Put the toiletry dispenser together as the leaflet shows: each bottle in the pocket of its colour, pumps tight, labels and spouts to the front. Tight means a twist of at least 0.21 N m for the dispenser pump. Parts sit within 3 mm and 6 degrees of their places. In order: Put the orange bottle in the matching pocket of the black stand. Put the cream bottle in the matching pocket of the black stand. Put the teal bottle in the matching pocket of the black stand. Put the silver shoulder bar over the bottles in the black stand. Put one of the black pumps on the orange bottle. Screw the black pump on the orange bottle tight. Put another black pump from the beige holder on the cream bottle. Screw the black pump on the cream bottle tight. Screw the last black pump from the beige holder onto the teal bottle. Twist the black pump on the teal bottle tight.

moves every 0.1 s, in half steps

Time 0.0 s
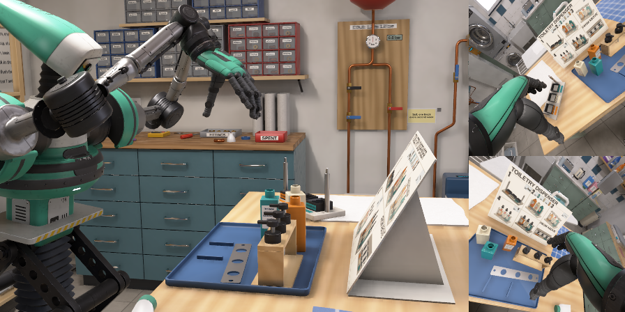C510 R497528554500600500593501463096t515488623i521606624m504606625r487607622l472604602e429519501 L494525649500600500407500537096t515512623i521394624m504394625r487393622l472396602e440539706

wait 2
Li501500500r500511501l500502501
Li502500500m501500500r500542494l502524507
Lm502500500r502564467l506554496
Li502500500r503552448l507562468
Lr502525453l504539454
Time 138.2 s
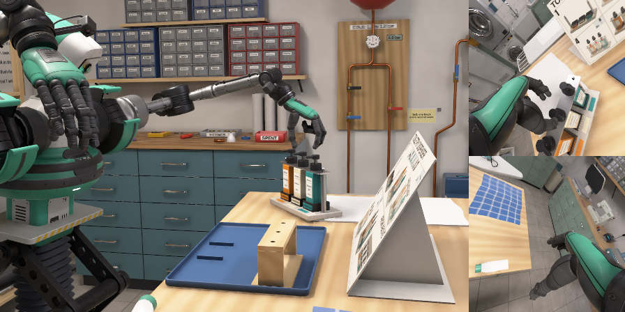C510 R438528455500600501568500427096t515488623i521606624m504606625r487607622l472604602e354531466 L548562653500600500404500528046t515484624i524423626m507423626r491460566l479461559e451531699

L494512512
L498504504
hold
hold
L498514500
L496528498
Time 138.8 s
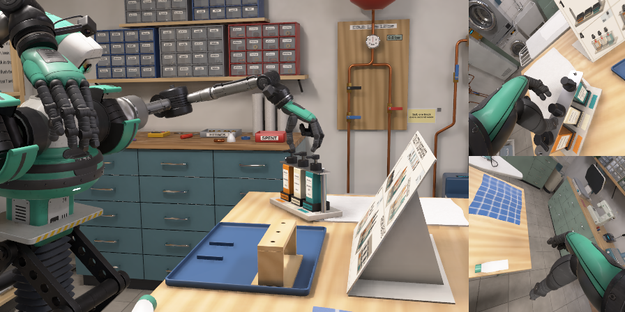C510 R438528455500600501568500427096t515488623i521606624m504606625r487607622l472604602e354531466 L547565655500600500403500524046t515484624i524423626m507423626r491460566l479461559e450532700

L496536498
L498534500
L500532502
L500528500
L500516500
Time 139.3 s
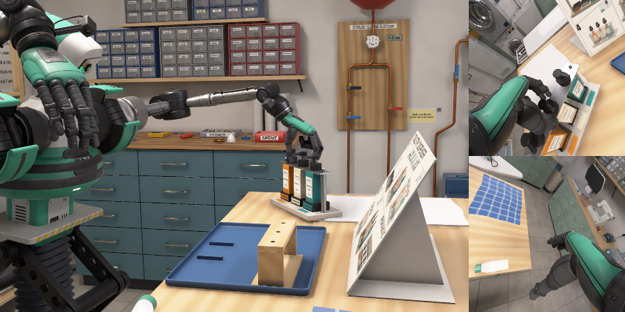C510 R438528455500600501568500427096t515488623i521606624m504606625r487607622l472604602e354531466 L547573655499600500403499524046t515484624i524423626m507423626r491460566l479461559e449534701

hold
hold
Lt500497500i500504500m500504500
Lt500495500i500506500m500506500
Lt500495500i500506500
Lt500495500i500507500m500506500
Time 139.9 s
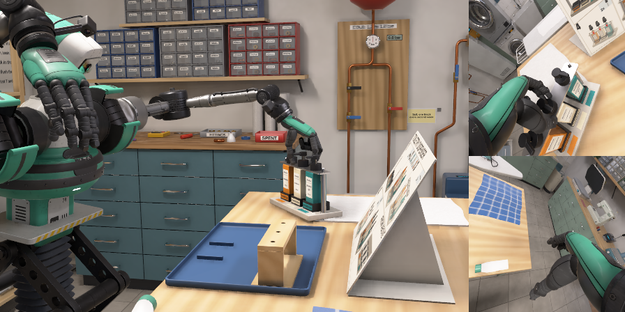C510 R438528455500600501568500427096t515488623i521606624m504606625r487607622l472604602e354531466 L547574655500600500403500524037t515480624i524428626m507428626r491460566l479461559e449534701

Lt500496500i500507500m500506500
Lt500496500i500507500m500506500
Lt500496500i499502499m500501499
Lt500495500
Lt500494498i499506498m499505498
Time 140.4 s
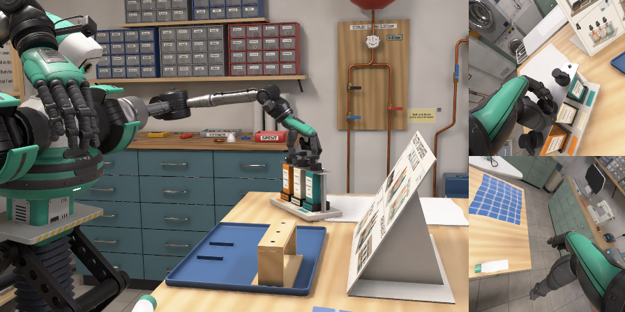C510 R438528455500600501568500427096t515488623i521606624m504606625r487607622l472604602e354531466 L547574655500600500403500524028t515476625i524433626m507432626r491460566l479461559e449534701

Lt501481495i498515497m499513496r500499498l500499498
L500500500500504500500t503469488i497522494m499520493r500500497l501500497
L500500500500526500500t504465485i497522492m499520491
L498500502500550500500t504464485i497521492m499519492r500500497l501499498e502494496
L498500502500564500500r500500497l500500498
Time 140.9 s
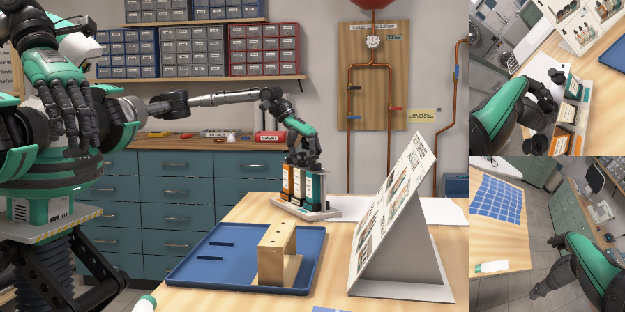C510 R438528455500600501568500427096t515488623i521606624m504606625r487607622l472604602e353531466 L547575655500600500412499547023t520473624i524435626m505436625r491460562l479461556e449534701

L498500500500564500500l500500498
L498500500500556500500t496464485i496522492m501516493r499500497l500500498
L498498500500544500500
L498498500500526500500t489465485i497524491m502513494r500499497l500499498
hold
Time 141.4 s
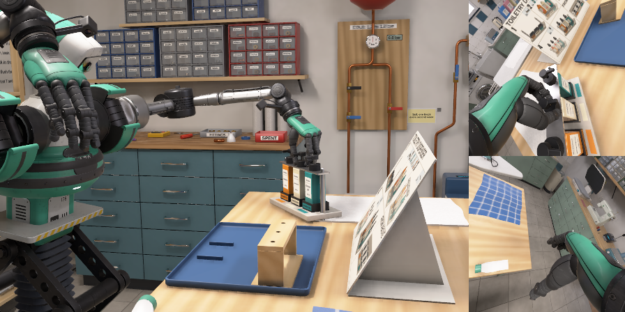C510 R439528455500600501568500427096t515488623i521606624m504606625r487607622l472604602e353531466 L548575655500600501435500576021t528472624i524434626m505439625r490460558l479460553e453532698

Lt485466485r500499498l500499498
Lt484465484
Lt483465484i496524491r499499499l500499499
hold
Lt482465484r500499499
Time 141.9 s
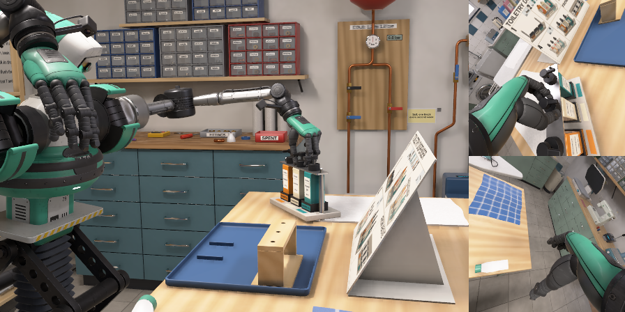C510 R438528455500600501568500427096t515488623i521606624m504606625r487607622l472604602e353531466 L547575655500600501434500575021t527472624i525434626m505438625r490459557l478459551e453532698

hold
hold
hold
Li496523492r500499499
hold
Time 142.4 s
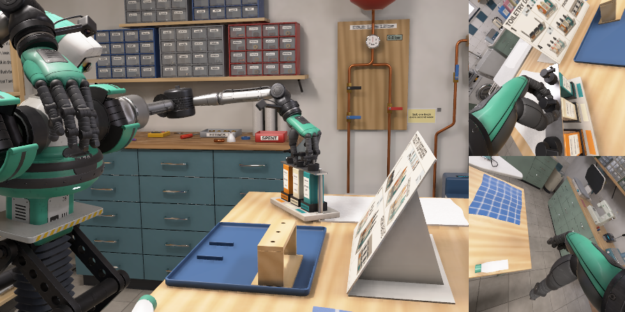C510 R438528455500600501568500427096t515488623i521606624m504606625r487607622l472604602e353531466 L547575655500600501434500575022t524473624i525434626m505438625r490458556l478459551e453532698

hold
hold
L498500500500490500500t491472489i497518494m500511495
L500500500500478500500t495491498i499506499m500504499
L500500502500484502500t501500500i500499500m500499500
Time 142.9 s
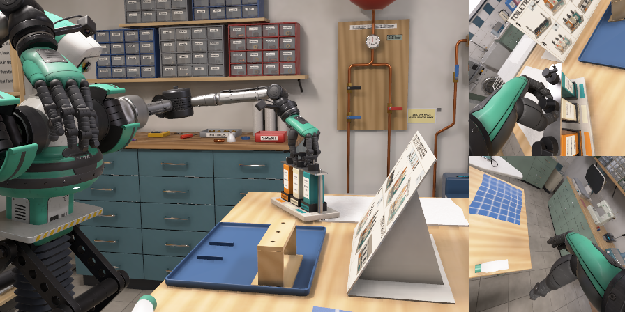C510 R438528455500600501568500427096t515488623i521606624m504606625r487607622l472604602e353531466 L547575655501600501428500569023t523473624i525433626m505437625r490457556l478459551e452533699

L500496502t501501500i500498500
L502480502t501501500i500498500m500499500
L500460502t500502500i500498500m500498500
L498442500t499505499i499495499m500494499r500501502l500501501
L498432498t495509500i499491499m500489500l501502503
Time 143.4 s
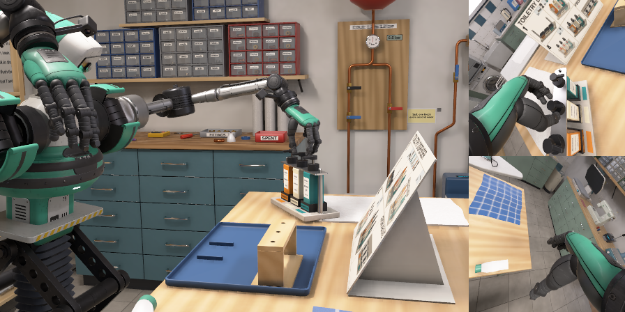C510 R438528455500600501568500427096t515488623i521606624m504606625r487607622l472604602e353531466 L547565655500600500427500568033t523478624i525428626m505432625r490458556l478459552e452532698

L500430498500500500500t494507500i499493499m501491500r500501505l500502505
L502432498t494504500i500497499m501494500r500501504
L502446500t496501500r500501507l500500502
L502458500t497500500i500501500l501500502
L500478502r500501504
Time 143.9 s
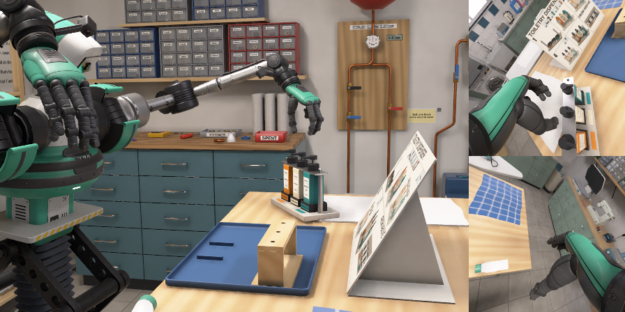C510 R438528455500600501568500427096t515488623i521606624m504606625r487607622l472604602e353531466 L548551655500600500426500568045t516483624i524423625m506424625r490460565l479461557e455528695

hold
Ll500500502
L500500500
Ll500500502
hold
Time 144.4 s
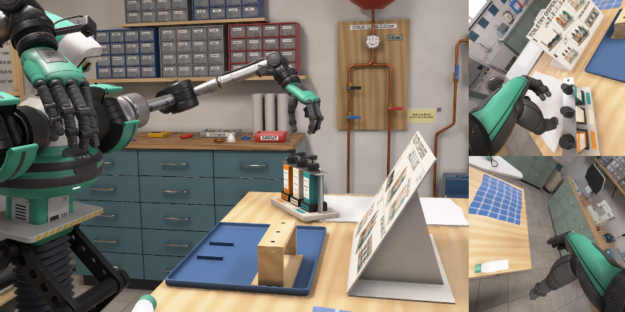C510 R438528455500600501568500427096t515488623i521606624m504606625r487607622l472604602e353531466 L547551655500600500426500568044t515483624i524424625m506424625r490460566l479461559e455527695

hold
hold
hold
hold
hold
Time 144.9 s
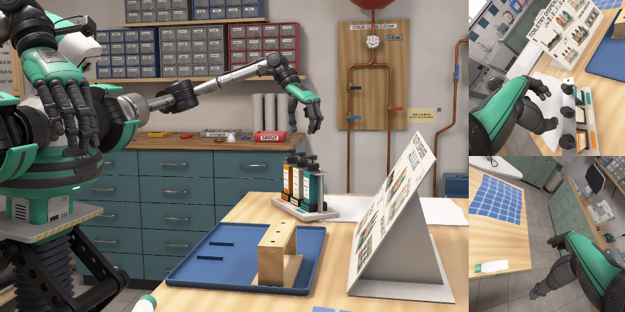C510 R438528455500600501568500427096t515488623i521606624m504606625r487607622l472604602e353531466 L547551655500600500426500568044t515483624i524424625m506424625r490460566l479461559e455527695

done
